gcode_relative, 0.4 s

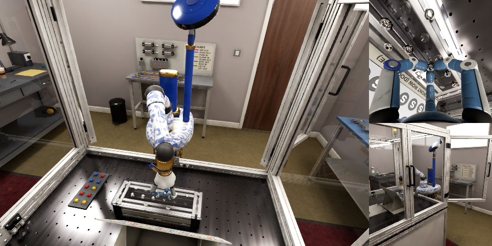R 625 110 954, 0 0 -100, -41 91 0, 13, tips 0 -15 132, 14 8 132, -11 6 132. Base. Camera 1169 209 1682, -85 -5 -52, -9 100 5

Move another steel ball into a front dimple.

G91 G1 X-14.9 Y0.2 Z-13.1 A0.0 B0.0 C0.0 S0.0
